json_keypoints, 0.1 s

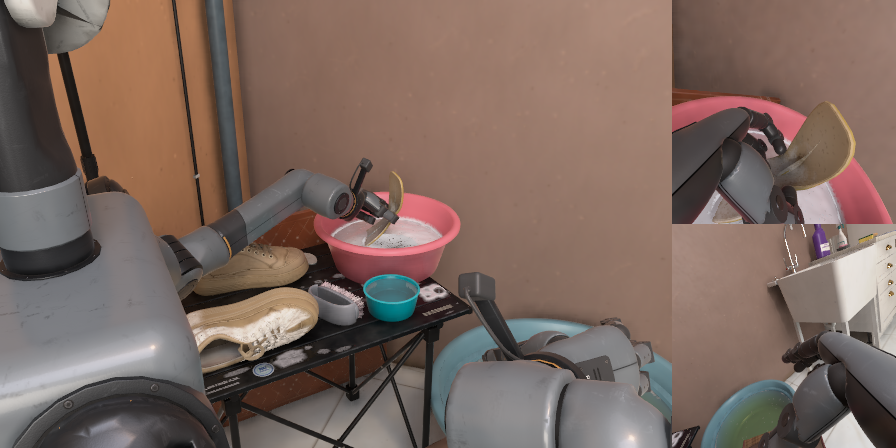R 465 -86 763, 32 78 -54, 94 -32 10, 96, tips 17 -13 122, 29 106 123, 6 107 125, -18 107 121. L 671 624 581, 83 -14 -54, -9 -99 11, 22, tips 17 -20 108, 26 -72 109, 6 -44 73, -13 -40 65. Camera 86 -448 1124, 35 84 -42, 92 -40 -3
{"right": {"points": [426.7, -179.6, 827.2, 410.6, -67.4, 757.1, 519.9, -104.3, 768.8], "thumb": [16.9, -12.6, 122.0], "index": [29.1, 105.9, 123.5], "middle": [5.6, 106.9, 124.6], "ring": [-18.0, 106.8, 121.1]}, "left": {"points": [572.2, 641.0, 646.8, 669.5, 603.8, 583.8, 673.3, 644.9, 579.1], "thumb": [17.5, -19.9, 108.0], "index": [26.3, -72.2, 109.0], "middle": [5.6, -43.7, 73.1], "ring": [-13.1, -40.1, 65.2]}}

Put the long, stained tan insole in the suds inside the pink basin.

{"right": {"points": [426.8, -179.7, 827.0, 410.6, -67.5, 757.0, 520.0, -104.4, 768.7]}, "left": {"points": [583.1, 638.9, 642.5, 675.1, 603.4, 571.3, 678.4, 642.9, 567.1], "thumb": [17.2, -21.1, 107.4], "index": [26.3, -71.0, 108.7], "middle": [5.6, -43.7, 73.2], "ring": [-13.2, -40.2, 64.7]}}
